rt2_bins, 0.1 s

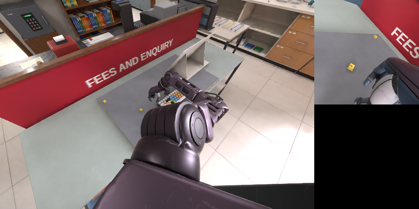R 226 -495 88, -6 17 -98, 100 5 -5, 14, tips 13 21 105, 12 58 105, 6 37 62, -9 34 56, -18 33 50. Base. Head -72 54. Camera 71 -73 675, 18 -55 -81, -95 -30 0

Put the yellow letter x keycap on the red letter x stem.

0 144 136 122 132 127 134 211 128 128 128 128 128 128 128 128 128 128 128 128 128 128 128 128 128 128 128 128
